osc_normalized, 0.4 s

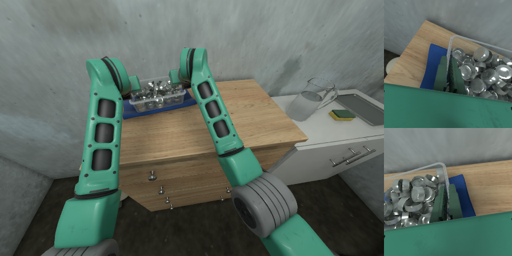R 813 -130 229, 78 4 -63, 4 -100 -1, 7. L 805 89 230, 78 3 -62, 4 -100 1, 7. Base. Head -17 49. Camera 274 -23 535, 63 -19 -75, -29 -96 0

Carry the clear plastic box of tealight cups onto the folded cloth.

[-0.001, 0.001, -0.050, 0.001, -0.004, 0.005, 1.00, 0.004, 0.000, -0.054, -0.004, 0.000, 0.001, 1.00, 0.000, 0.000, 0.000, 0.000, 0.000]
